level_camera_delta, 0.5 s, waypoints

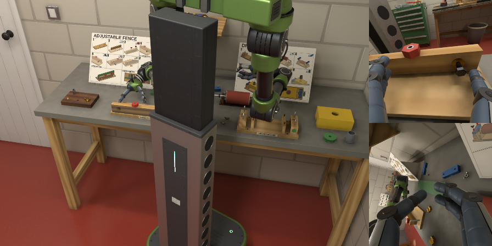R 287 907 1688, -70 40 59, 59 79 17, 11, tips 0 -15 145, 12 14 147, -12 14 146. L -295 1041 1620, -9 29 -95, -96 25 16, 126, tips 0 75 145, 12 -74 147, -12 -74 147. Base. Camera 1102, 0 59 81, 100 1 0

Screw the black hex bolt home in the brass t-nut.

R500500500500500500501t500501500i500501500m500500500 L514507496t500501500i500501500m500501500 B500500500
